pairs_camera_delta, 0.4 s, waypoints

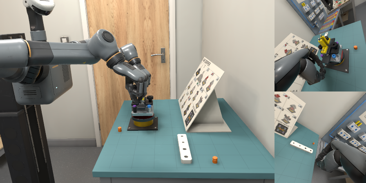R 1 29 776, 6 96 28, 93 5 -35, 0, tips 14 43 122, 24 51 125, 6 44 68, -13 41 61. L 22 -5 1174, 6 96 28, -64 -18 74, 3, tips 15 -31 123, 24 -58 124, 6 -45 64, -14 -42 57. Base. Camera 467, -6 -96 -28

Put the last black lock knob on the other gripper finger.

R: position x=+0 y=+0 z=+0 rotation rx=+0.1 ry=+0.0 rz=-0.1 thumb thumb_x=+1 thumb_y=+1 thumb_z=-1 index index_x=+0 index_y=-2 index_z=-1 middle middle_x=+0 middle_y=+0 middle_z=+0 ring ring_x=+0 ring_y=+0 ring_z=+0 | L: position x=-5 y=-34 z=-46 rotation rx=-0.9 ry=-16.9 rz=-4.9 grip=-3 thumb thumb_x=+7 thumb_y=-19 thumb_z=-7 index index_x=-1 index_y=+18 index_z=-8 middle middle_x=+0 middle_y=+0 middle_z=+0 ring ring_x=+0 ring_y=+1 ring_z=+0 | base forward=+0 left=+0 turn_left=+0.0
